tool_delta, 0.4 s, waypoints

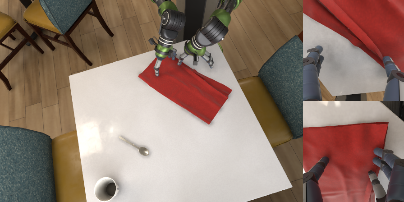R -23 863 553, 1 100 1, 62 -1 79, 97, tips 0 -64 146, 12 51 146, -12 50 146. L 118 854 542, 10 99 -1, -98 10 15, 126, tips 0 75 145, 12 -74 147, -12 -74 147. Camera 879, -9 92 39, 99 10 0

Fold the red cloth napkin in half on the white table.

R500501504500500500500t500500500i500500500m500501501 L499479503500500500500t500500501i500499500m500500500
